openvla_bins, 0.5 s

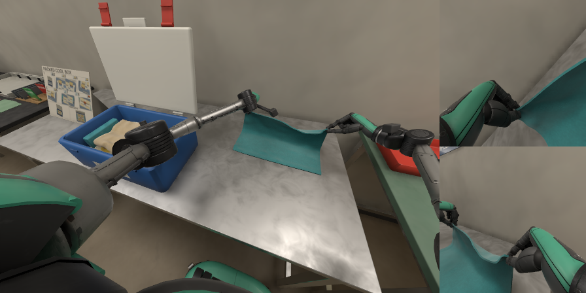R 453 -73 602, -55 20 81, 13 -94 32, 0, tips 15 39 125, 17 52 126, 7 45 63, -10 43 56, -22 42 51. L 146 -178 718, -3 31 95, -42 86 -29, 0, tips 17 -36 126, 22 -50 125, 4 -49 125, -12 -47 122, -28 -49 109. Base. Head 20 40. Camera 1332, -3 -71 -71

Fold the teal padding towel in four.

115 152 114 123 114 98 0 128 128 128 128 128 128 128 128 128 128 128 128 128 128 128 113 151 112 118 117 134 0 128 128 128 128 128 128 128 128 128 128 128 128 128 128 128 128 128 128 128 128
